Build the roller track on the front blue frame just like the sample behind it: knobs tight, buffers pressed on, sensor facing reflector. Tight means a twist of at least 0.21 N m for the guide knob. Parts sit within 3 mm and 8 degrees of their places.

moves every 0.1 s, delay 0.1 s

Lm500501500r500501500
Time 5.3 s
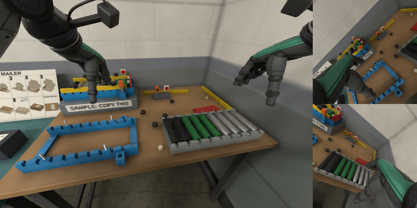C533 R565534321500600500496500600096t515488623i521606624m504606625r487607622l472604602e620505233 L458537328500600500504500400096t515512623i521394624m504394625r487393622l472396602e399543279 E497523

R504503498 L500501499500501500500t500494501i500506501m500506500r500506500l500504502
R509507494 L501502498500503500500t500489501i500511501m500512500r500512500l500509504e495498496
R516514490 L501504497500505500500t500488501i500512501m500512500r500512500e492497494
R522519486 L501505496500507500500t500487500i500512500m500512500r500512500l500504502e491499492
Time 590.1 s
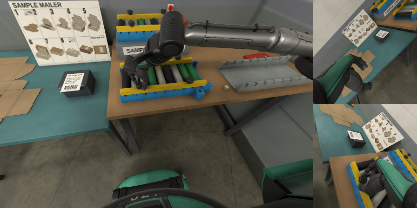C554 R485576327500600500423500564018t517523625i515568626m507545570r490542562l478541556e589527302 L352546257500600501498501400046t515484624i524422626m507423625r490460566l478461559e385553183 E490545

Rt483506500i516494500
Rt485508500i513493500
Rt495509499i506492499
Rt503510499i497490498
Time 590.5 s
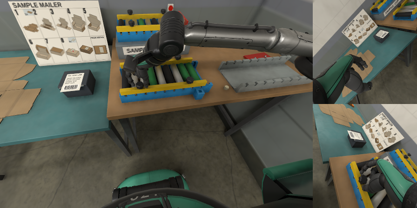C554 R485576327500600500423500564013t499527625i531564626m507545570r490542562l478541556e589527302 L352546257500600501498501400046t515484624i524422626m507423625r490460566l478461559e385553183 E490545

Rt508511499i493489498
Rt510507500
Ri495494498
Rt511506500
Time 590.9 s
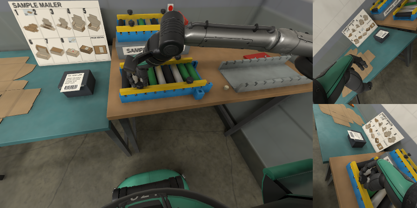C554 R485576327500600500423500564004t499532624i529558626m507545570r490542562l478541556e589527302 L352546257500600501498501400046t515484624i524422626m507423625r490460566l478461559e385553183 E490545

Rt511506499i494495497
Rt512507498i493495497
Rt513508498i492495497
Rt513509497i493493497
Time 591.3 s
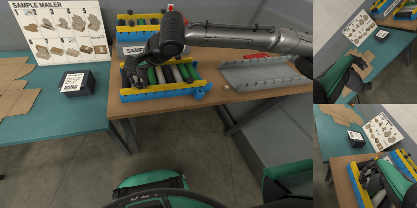C554 R485576327500600500423500564009t504529625i525561626m507545570r490542562l478541556e589527302 L352546257500600501498501400046t515484624i524422626m507423625r490460566l478461559e385553183 E490545

Rt512510497i494492497
hold
Rt504500500i497500500
Rt503498500i499503500
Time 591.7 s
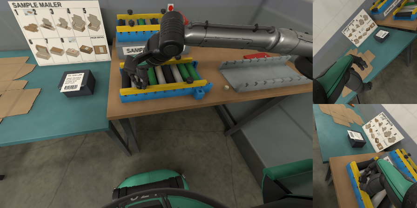C554 R485576327500600500423500564014t514526625i516565625m507545570r490542562l478541556e589527302 L352546257500600501498501400046t515484624i524422626m507423625r490460566l478461559e385553183 E490545

Rt502496500i499504500
Rt498497500i502503500
Rt491500500i509501500
Rt484505500i515496500
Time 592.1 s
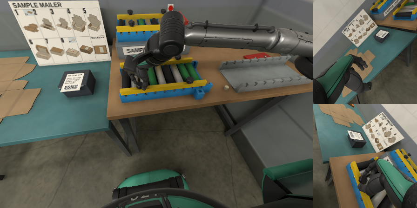C554 R485576327500600500423500564019t516522625i515569625m507545570r490542562l478541556e589527302 L353546257500600501498501400046t515484624i524422626m507423625r490460566l478461559e385553183 E490545

Rt484508500i515492500
Rt491509500i509491500
Rt500510499i500491499
Rt507511499i494490498
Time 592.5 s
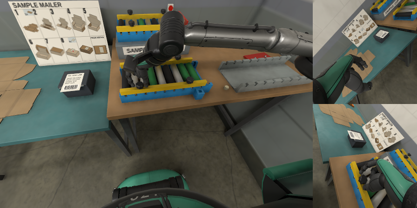C554 R485576327500600500423500564010t498529625i533562626m507545570r490542562l478541556e589527302 L352546257500600501498501400046t515484624i524422626m507423625r490460566l478461559e385553183 E490545

Rt508511499i493490497
Rt509507500i495494498
Rt510506500i495494498
R500500500t511506499i494495498
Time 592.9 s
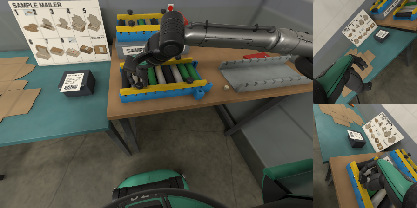C554 R485576327500600500423500564004t499532625i529558625m507545570r490542562l478541556e589527302 L352546257500600501498501400046t515484624i524422626m507423625r490460566l478461559e385553183 E490545

Rt512506498i494495497
Rt512507498i493494497
Rt513508498i493493497
Rt512509497i493492497
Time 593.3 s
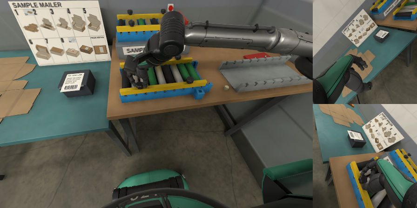C554 R485576327500600500423500564011t505528625i524562626m507545570r490542562l478541556e589527302 L352546257500600501498501400046t515484624i524422626m507423625r490460566l478461559e385553183 E490545

Rt511510497
Rt509511497
Rt504499500i498502500
Rt502496500i498505500
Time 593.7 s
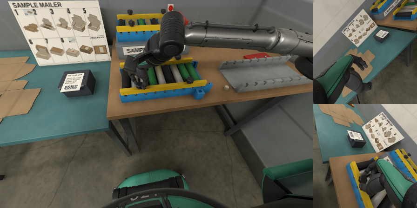C554 R485576327500600500423500564014t515526625i516565625m507545570r490542562l478541556e589527302 L353546257500600501498501400046t515484624i524422626m507423625r490460566l478461559e385553183 E490545

Rt500496500i500504500
Rt493498500i506502500
Rt486503500i513497500
Rt483507500i516493500
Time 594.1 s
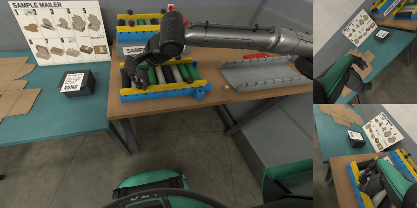C554 R485576327500600500423500564020t515522625i516569626m507545570r490542562l478541556e589527302 L353546257500600501498501400046t515484624i524422626m507423625r490460566l478461559e385553183 E490545

Rt488509500i512492500
Rt496509499i503492499
Rt504510499i496490498
Rt508511499i493489497
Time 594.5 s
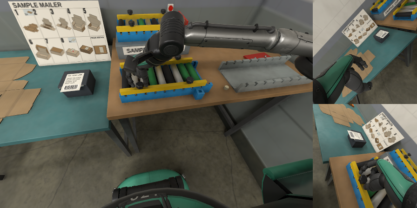C554 R485576327500600500423500564008t498530625i532561626m507545570r490542562l478541556e589527302 L353546257500600501498501400046t515484624i524422626m507423625r490460566l478461559e385553183 E490545

Rt509507500i495493498
Rt509506500i495494498
Rt511506499i495494498
Rt511506499i494495498
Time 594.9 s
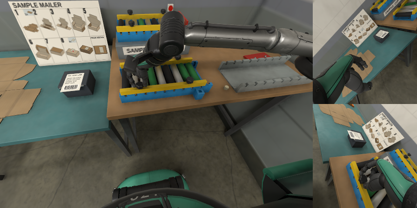C554 R485576327500600500423500564005t500532625i529559625m507545570r490542562l478541556e589527302 L352546257500600501498501400046t515484624i524422626m507423625r490460566l478461559e385553183 E490545

Rt512507498i493494497
Rt513507498i493494497
Rt513509498i493493497
Rt512510497i494491497
